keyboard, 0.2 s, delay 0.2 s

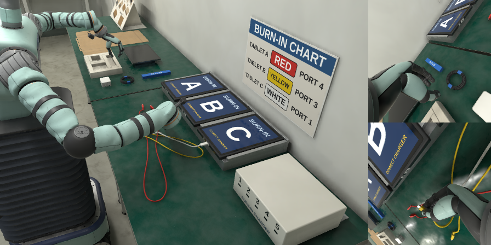R -88 642 976, -36 6 93, 16 99 0, 1, tips 12 32 104, 18 44 106, 5 46 105. L -343 588 1427, 0 100 0, -98 0 -19, 20, tips 13 -23 104, 18 -55 105, 3 -56 105. Base. Camera 720, 0 58 82, 100 0 0

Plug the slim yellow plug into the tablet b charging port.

R> d5 f2 e3 j3 x1
